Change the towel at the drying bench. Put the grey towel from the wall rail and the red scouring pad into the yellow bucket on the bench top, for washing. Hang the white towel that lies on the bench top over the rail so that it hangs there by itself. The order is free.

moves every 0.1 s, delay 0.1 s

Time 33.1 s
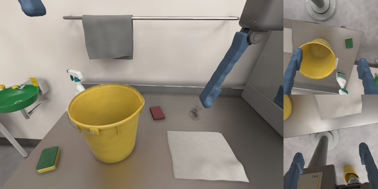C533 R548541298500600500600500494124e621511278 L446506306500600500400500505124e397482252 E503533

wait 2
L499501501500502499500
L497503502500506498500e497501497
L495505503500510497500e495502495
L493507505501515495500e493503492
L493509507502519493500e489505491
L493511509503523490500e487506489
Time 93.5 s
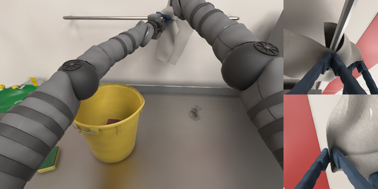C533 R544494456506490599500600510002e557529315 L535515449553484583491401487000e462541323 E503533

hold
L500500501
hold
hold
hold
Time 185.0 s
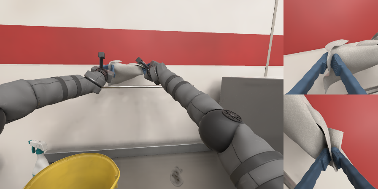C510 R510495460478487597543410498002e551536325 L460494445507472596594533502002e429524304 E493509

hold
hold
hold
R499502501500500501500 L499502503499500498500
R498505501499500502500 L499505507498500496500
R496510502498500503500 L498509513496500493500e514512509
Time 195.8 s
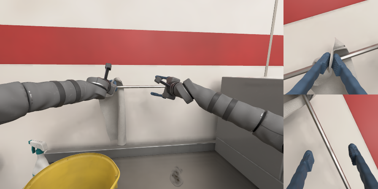C510 R525522438459501591524404512080e604548319 L462518442504501600589546496002e423522302 E493509

R540546482501486484500 L504546495491503517500e493505501
R539545483500486485500e536509475 L503548498491503515500e495508503
R537541485501487486500e530518480 L502546498492503514500e493512505
R531535486501489488500 L502546499493502512500
R522527489501491491500 L502545500494502510500
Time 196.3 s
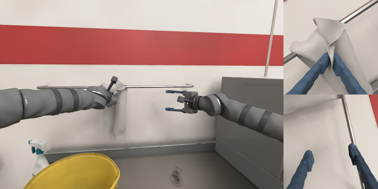C510 R542542430444512582500401514080e622551308 L464537440506514599574566486002e420524302 E493509

R515519492500494493500 L502544501495502509500
R509511495500496496500 L501543501495502508500
L501543501495502508500
L501542501496501507500
L502542501496501507500e498519508
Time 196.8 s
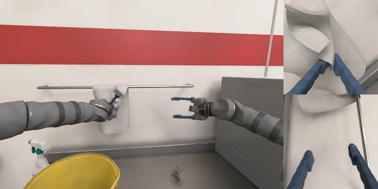C510 R549549427438517577489401513080e626557305 L464555440506522597564574479002e419530305 E493509

L501538501496501506500e496521508
L501533501496501506500
L500524501
L500517500498501503500
L500510500
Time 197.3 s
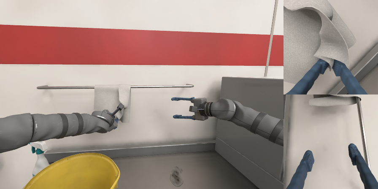C510 R549550427438517577489401513080e626557305 L465570441505528596557578474002e419537308 E493509

R500500500
hold
hold
hold
hold
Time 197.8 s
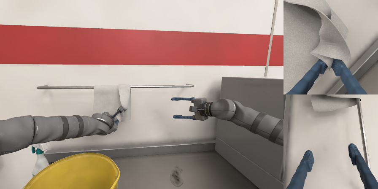C510 R549550427438517577489401513080e626557305 L465573441506529596556578473002e418538308 E493509

hold
hold
hold
hold
hold
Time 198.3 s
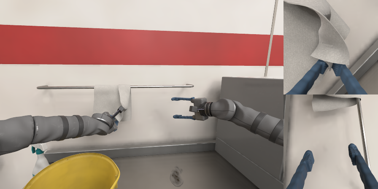C510 R549550427438517577489401513080e626558305 L465573441506529596556578473002e419538308 E493509

hold
hold
hold
hold
hold
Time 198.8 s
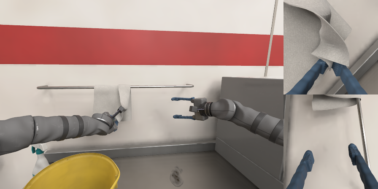C510 R549550427438517577489401513080e626558305 L465573441506529596556578473002e419538308 E493509

hold
hold
hold
hold
hold
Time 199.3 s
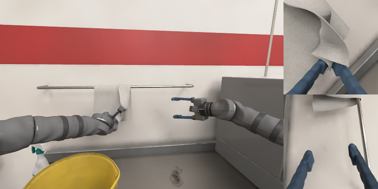C510 R549550427438517577489401513080e626557305 L465573441506529596556578473002e419538308 E493509

hold
hold
hold
hold
hold
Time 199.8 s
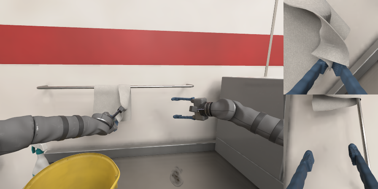C510 R549550427438517577489401513080e626557305 L465573441506529596556578473002e419538308 E493509

hold
hold
hold
hold
hold
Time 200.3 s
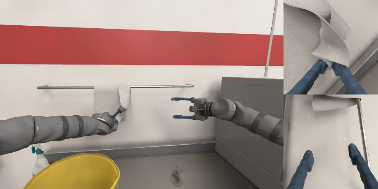C510 R549550427438517577489401513080e626558305 L465573441506529596556578473002e419538308 E493509

hold
hold
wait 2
L500500500500500500534
hold
hold
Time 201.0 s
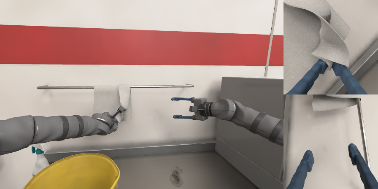C510 R549550427438517577489401513080e626558305 L465573441506529596556578473002e419538308 E493509

hold
hold
hold
hold
hold
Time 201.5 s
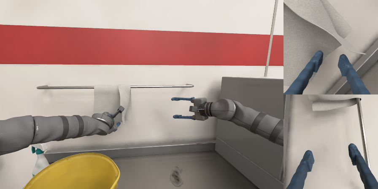C510 R549550427438517577489401513080e626557305 L465573441506529596556578473036e419538308 E493509

hold
hold
hold
hold
hold
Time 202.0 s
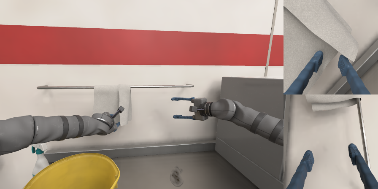C510 R549550427438517577489401513080e626558305 L465573441506529596556578473036e419538308 E493509

hold
hold
hold
hold
L500498494500500500534
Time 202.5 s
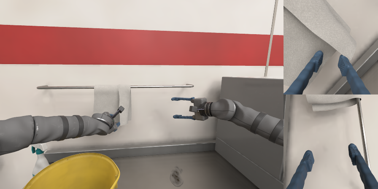C510 R549550427438517577489401513080e626557305 L465573441506529596556578473036e419538308 E493509

L499496487499500500500
L498492475498500499500
L495489466497500498500
L491485460496500497500
L484481459495499496500
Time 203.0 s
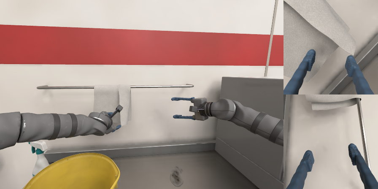C510 R549550427438517577489401513080e626558305 L464570432506531595557577472070e413534305 E493509

L475476462494498495500
L467472466494497494500
L461470470494496494500
L458469473493495494500
L457468474493495494500
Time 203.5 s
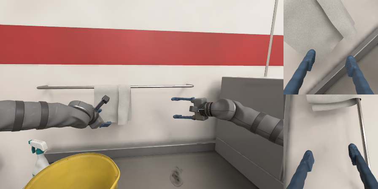C510 R549550427438517577489401513080e626558305 L452559417505537593564570468070e400523292 E493509

L458467475493495494500
L459468475494495494500e474493471
L462471477494496495500e474499475
L469477481495497496500
L477483487496498497500
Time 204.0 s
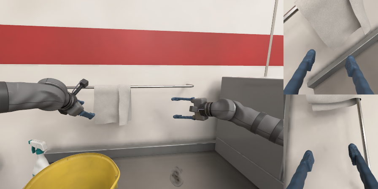C510 R548550427438517577489401513080e626558305 L435546407502545589571562467070e389517279 E493509

L488491493
L494496497499499499500
hold
hold
hold
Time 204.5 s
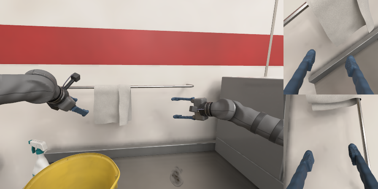C510 R549550427438517577489401513080e626558305 L430543404502547588573559467070e386517275 E493509

hold
E504508
E514532
E527562
E536584
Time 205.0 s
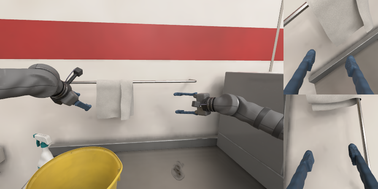C511 R547549425439517578489401513080e624556302 L429542404503547588573559466070e383516275 E495513

E537586
E528564
hold
hold
hold
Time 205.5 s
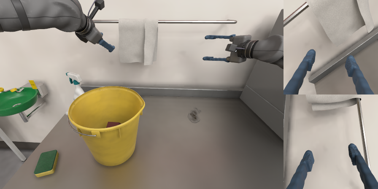C532 R579541416452517586491401514080e636549282 L459534413517547587567559455070e394509293 E503533

hold
hold
hold
hold
hold
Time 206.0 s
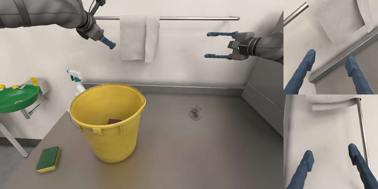C533 R581541415453517586492401515080e636549281 L460534413517547587566559455070e394508294 E503533

hold
hold
hold
hold
hold
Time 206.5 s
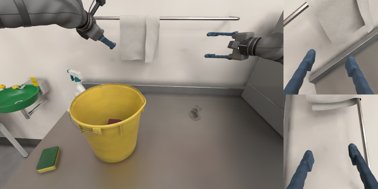C533 R581541415453517586492401515080e636549281 L460534413517547587566559455070e394508294 E503533

done
